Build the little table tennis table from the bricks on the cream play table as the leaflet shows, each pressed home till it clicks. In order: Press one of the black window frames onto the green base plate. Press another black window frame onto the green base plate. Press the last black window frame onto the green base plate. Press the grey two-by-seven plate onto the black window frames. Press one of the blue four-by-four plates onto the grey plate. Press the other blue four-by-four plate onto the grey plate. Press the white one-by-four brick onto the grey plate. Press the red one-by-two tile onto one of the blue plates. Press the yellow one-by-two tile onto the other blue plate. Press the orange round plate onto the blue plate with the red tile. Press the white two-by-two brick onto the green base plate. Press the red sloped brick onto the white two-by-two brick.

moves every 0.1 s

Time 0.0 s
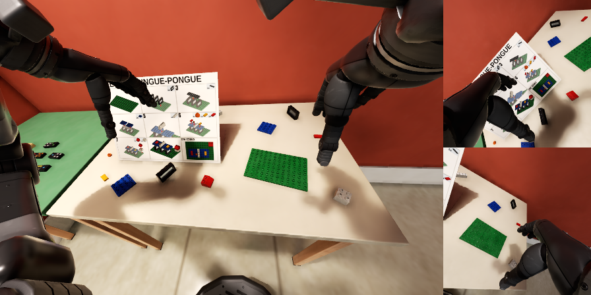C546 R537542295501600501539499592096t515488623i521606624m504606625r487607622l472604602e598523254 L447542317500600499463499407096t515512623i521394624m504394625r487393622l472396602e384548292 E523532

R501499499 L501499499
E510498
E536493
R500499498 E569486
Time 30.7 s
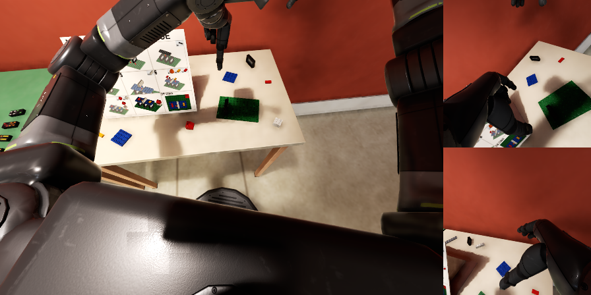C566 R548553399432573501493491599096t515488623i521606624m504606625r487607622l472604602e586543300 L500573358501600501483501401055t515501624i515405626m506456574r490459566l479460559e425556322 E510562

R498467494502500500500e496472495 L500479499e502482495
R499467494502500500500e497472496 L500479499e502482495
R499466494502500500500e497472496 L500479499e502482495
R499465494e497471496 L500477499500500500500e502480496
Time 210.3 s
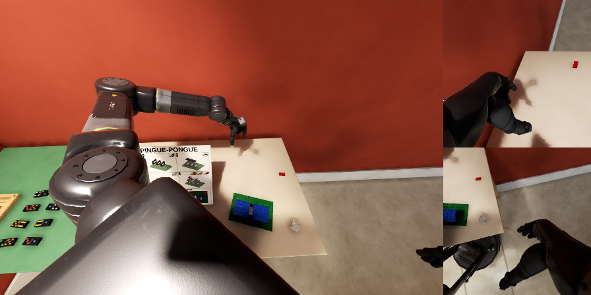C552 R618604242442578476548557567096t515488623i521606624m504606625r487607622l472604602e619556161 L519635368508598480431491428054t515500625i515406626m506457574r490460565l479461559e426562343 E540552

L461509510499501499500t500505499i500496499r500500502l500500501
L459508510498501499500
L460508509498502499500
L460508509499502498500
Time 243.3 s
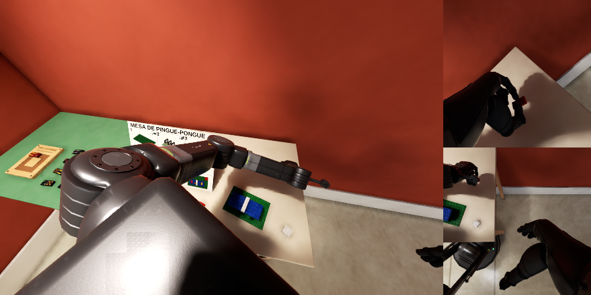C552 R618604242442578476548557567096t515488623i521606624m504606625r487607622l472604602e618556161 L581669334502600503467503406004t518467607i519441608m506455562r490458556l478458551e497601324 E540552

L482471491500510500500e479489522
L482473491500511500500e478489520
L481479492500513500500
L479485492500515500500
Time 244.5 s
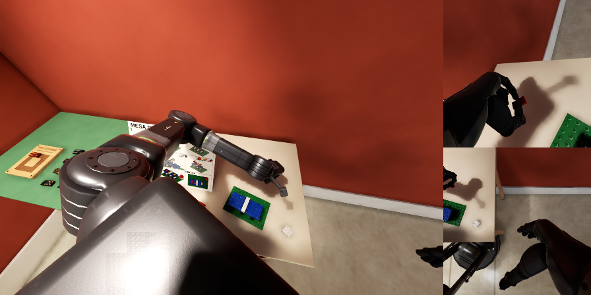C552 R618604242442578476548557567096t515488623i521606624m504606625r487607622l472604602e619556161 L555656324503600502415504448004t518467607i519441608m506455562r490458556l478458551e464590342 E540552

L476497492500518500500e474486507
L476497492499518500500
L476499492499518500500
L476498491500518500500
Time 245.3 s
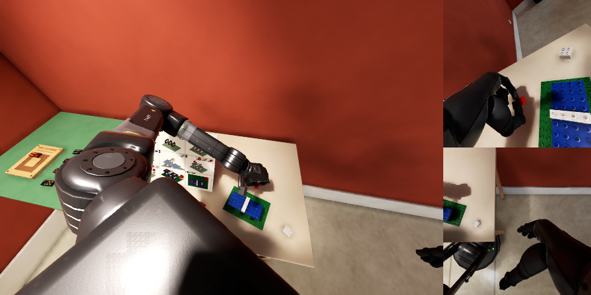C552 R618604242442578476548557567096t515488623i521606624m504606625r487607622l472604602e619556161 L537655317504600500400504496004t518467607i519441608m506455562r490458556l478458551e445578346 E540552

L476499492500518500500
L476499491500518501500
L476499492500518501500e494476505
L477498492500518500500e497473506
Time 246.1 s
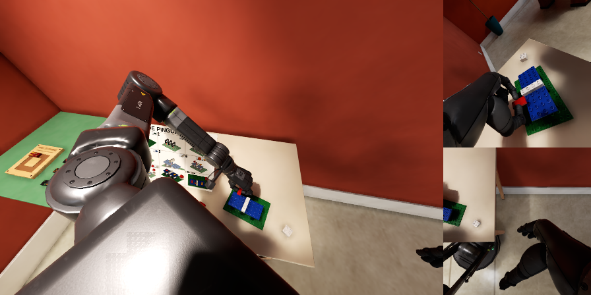C552 R618604242442578476548557567096t515488623i521606624m504606625r487607622l472604602e619556161 L520656310503600499409503540004t518467607i519441608m506455562r490458556l478458551e440562349 E540552

L488518486
L492517488
L494512491
L497506496
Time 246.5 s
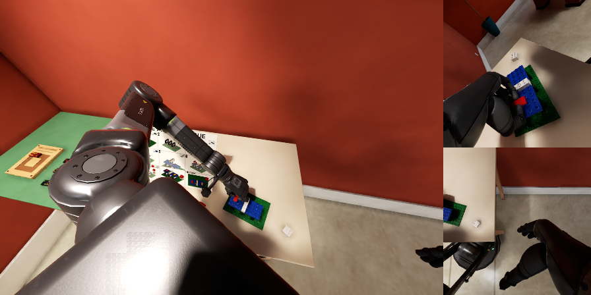C552 R618604242442578476548557567096t515488623i521606624m504606625r487607622l472604602e619556161 L517662306502600499409503541004t518467607i519441608m506455562r490458556l478458551e439568347 E540552

hold
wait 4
L499500500
L499502500
L499503500499501500500
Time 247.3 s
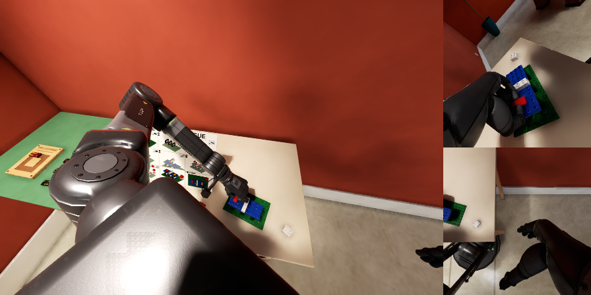C552 R618604242442578476548557567096t515488623i521606624m504606625r487607622l472604602e619556161 L517663306503600499409503541004t518467607i519441608m506455562r490458556l478458551e439569347 E540552

L499504500
L499504501499500501500
L499504501499500501500
L500503501
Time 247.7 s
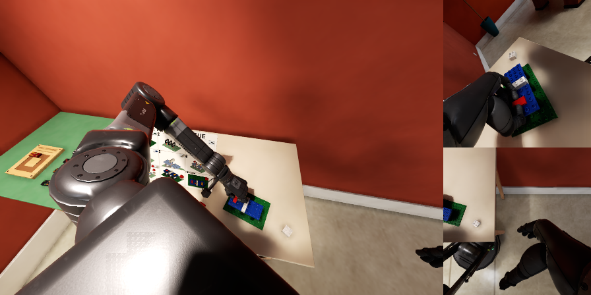C552 R618604242442578476548557567096t515488623i521606624m504606625r487607622l472604602e619556161 L517665306502600498409502542004t518467607i519441608m506455562r490458556l478458551e440569347 E540552

L499502500
hold
hold
hold
L500501500
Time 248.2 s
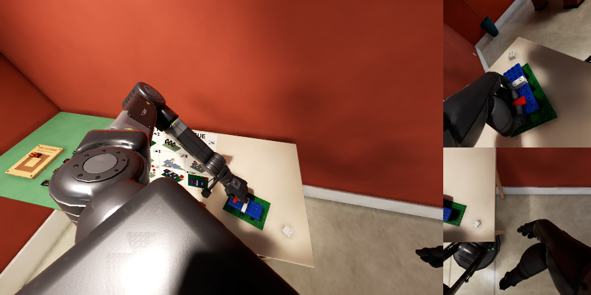C552 R618604242442578476548557567096t515488623i521606624m504606625r487607622l472604602e619556161 L517665306502600498409502542004t518467607i519441608m506455562r490458556l478458551e441569347 E540552

L500503501
L500504501
L499504500t502492496r500499500
L499504500
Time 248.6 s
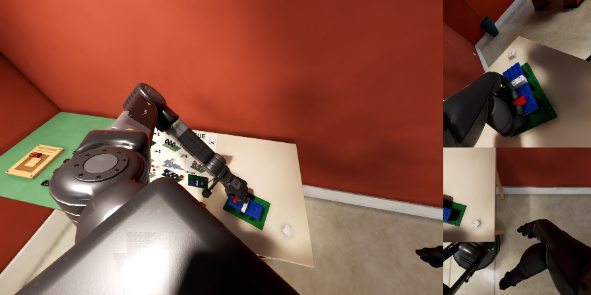C552 R618604242442578476548557567096t515488623i521606624m504606625r487607622l472604602e619556161 L517666306502600498409502542004t518467606i519441608m506455562r490458556l478458551e441570347 E540552

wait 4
L499502500
hold
L499503500
hold
hold
R500498500 L499500500t501496499i500504498
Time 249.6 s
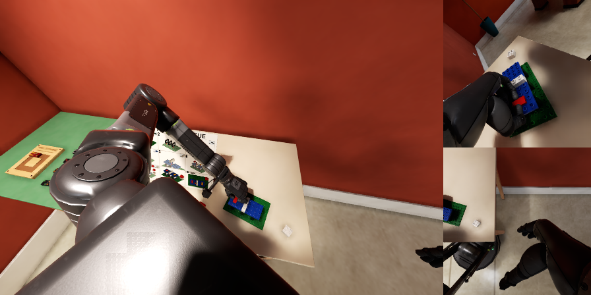C552 R618604242442578476548557567096t515488623i521606624m504606625r487607622l472604602e619556161 L517667306502600498409503542004t518467606i519441608m506455562r490457556l478458551e441570347 E540552

Lt500500501i500501500
L499500499t500501500i500499500
L499499499t500502500i500498500
Lt500503500i500497500
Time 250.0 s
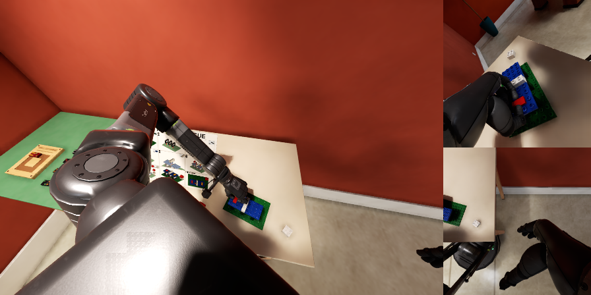C552 R618604242442578476548557567096t515488623i521606624m504606625r487607622l472604602e619556161 L517667306501600498409502542006t518468606i519440608m506455562r490457556l478458551e441570347 E540552

L499498500
L499497500t500499500i500498500m500500502r500501501l500501501
L499496501t500499500m500501503r500501502
L499494500i499499500m500501507r500503503l500501502
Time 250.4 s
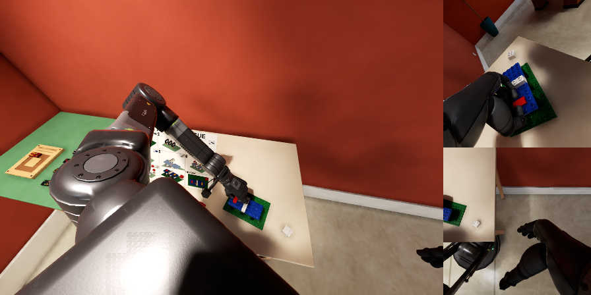C552 R618604242442578476548557567096t515488623i521606624m504606625r487607622l472604602e619556161 L517666306502600498409502542007t518469607i519437608m506456565r490458558l478459552e441570347 E540552

L500493500m500501507r500501506l501501505
L500494500m500500506r500500504
Lt499500500m500500504r500500503
Li500500499m500500503r500500502l500500502
Lr500500502
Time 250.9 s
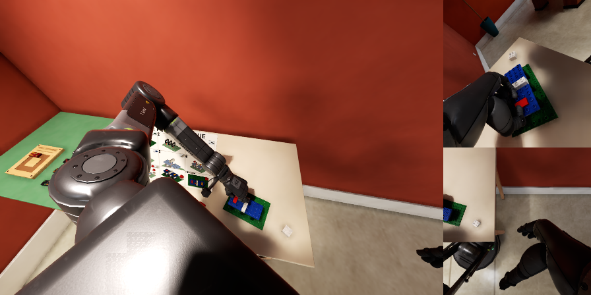C552 R618604242442578476548557567096t515488623i521606624m504606625r487607622l472604602e619556161 L517664306502600498409502542007t517469606i518437608m506457573r490459563l478460558e440568347 E540552

Lr500500502l500500502
Lr500500502
L499500500
L500501500l501501501
hold
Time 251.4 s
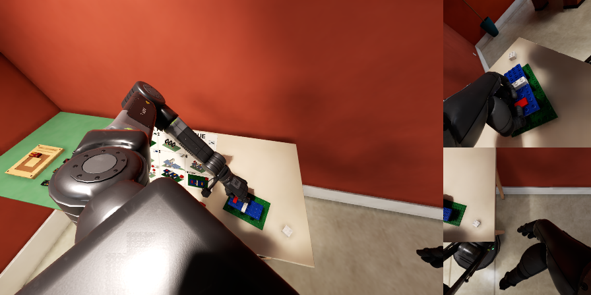C552 R618604242442578476548557567096t515488623i521606624m504606625r487607622l472604602e619556161 L517665306502600498409502542007t517469606i518437607m506457574r490459566l479461560e441569347 E540552

hold
hold
L498500501501501500500t500497500i500502500
L497501501t500495500i500504500
Li500505500
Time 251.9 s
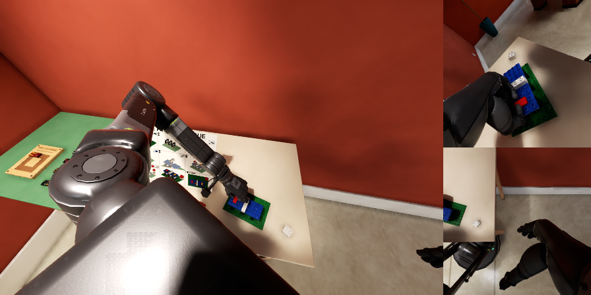C552 R618604242442578476548557567096t515488623i521606624m504606625r487607622l472604602e619556161 L516665306501600498410502543004t517467606i518439608m506457574r490459566l479461560e441569347 E540552

Li500505500
Li500505500
Lt500499500i500505500
Lt500498500i500505500
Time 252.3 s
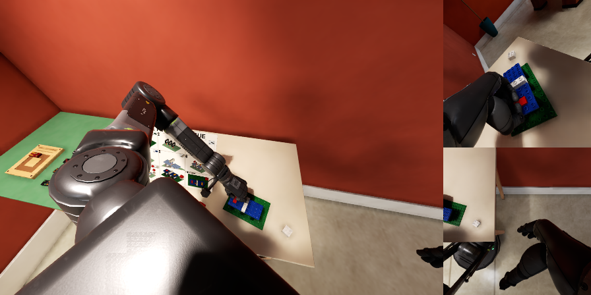C552 R618604242442578476548557567096t515488623i521606624m504606625r487607622l472604602e619556161 L516665306501600498410502543000t517464607i519446608m506457574r490459566l479461560e441569347 E540552

Lt500497500i500504500
Lt500497500i500503500
Lt500496500
Lt500495500
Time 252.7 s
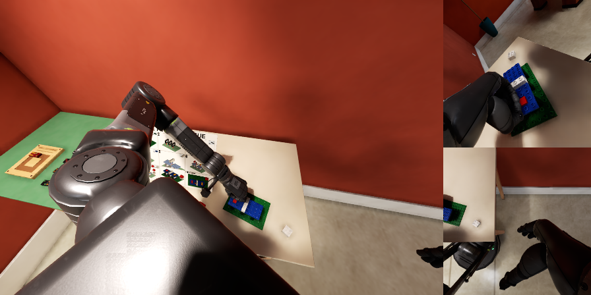C552 R618604242442578476548557567096t515488623i521606624m504606625r487607622l472604602e619556161 L516665306501600498410502543000t517460607i519448609m506457574r490459566l479461560e441569347 E540552

L500501500t500499499i500503499
L501504499t501498498i501504498m500500498r500500498l500500498
L501507499m500500497r500500497l500500497
L501507500m500500497r500500497
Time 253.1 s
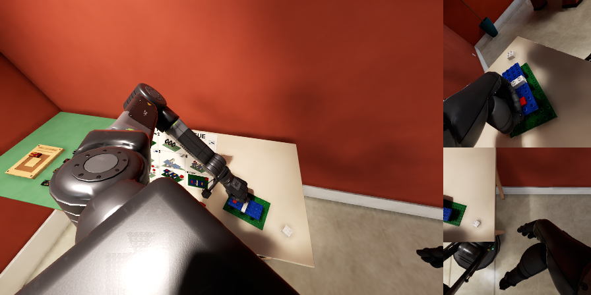C552 R618604242442578476548557567096t515488623i521606624m504606625r487607622l472604602e619556161 L517667306502600498410502543000t518460606i520450607m507457571r490460564l479461558e441570347 E540552

L499508500t500496498i500503498m500500497r500500497l500499498
R499499501 Lt501493497i501505497m500500497l501499498
Lt501491497i501506497m500500497r500500497l501499498
R500499501 L498506501m500500497l501499498
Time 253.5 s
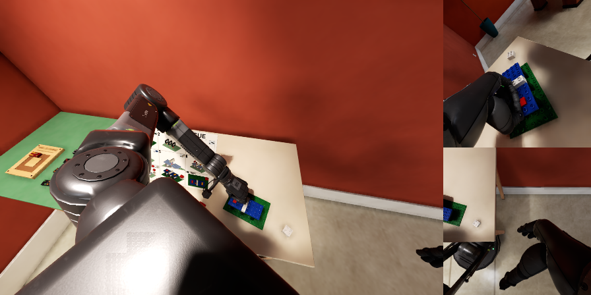C552 R618604242442578476548557567096t515488623i521606624m504606625r487607622l472604602e619556161 L517667306502600498410503543000t518460605i521450606m507457568r490460560l479460555e442571347 E540552

Lm500500497r500499497l500500498
Lm500500497l500500498
Lr500499497l500500498
Lm500499498l500499498
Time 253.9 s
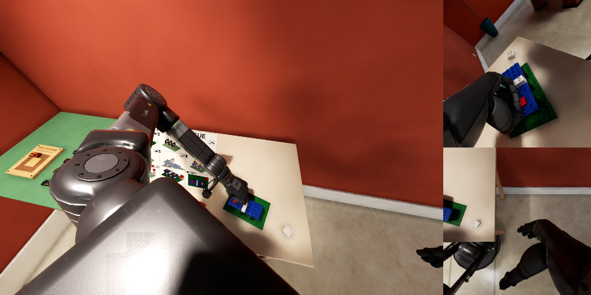C552 R618604242442578476548557567096t515488623i521606624m504606625r487607622l472604602e619556161 L517667306502600498410503543000t518460605i521450606m507456564r490459557l479460552e442571347 E540552

L498507500r500499498
Ll500499499
Lm500499499r499499499
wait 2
R500498501 L499495500t501494498i499505498m500500501r500500501
L498490500t501499500i499500500m500501505r500500503l500501501
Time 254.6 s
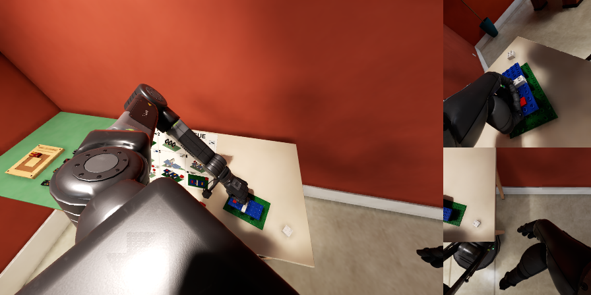C552 R618604242442578476548557567096t515488623i521606624m504606625r487607622l472604602e619556161 L517667306502600498410502543000t517460605i521450606m507455563r490458556l478458551e442570348 E540552

L499481501t501506501i499492501m500503508r500502508l501502506
L499476501500499500500t500508501i498489501m500503507l501502505
L500479500500493500500i499491501m500500506r500501503
L499487499500487501500i499495500m500499504r500500502l500500502
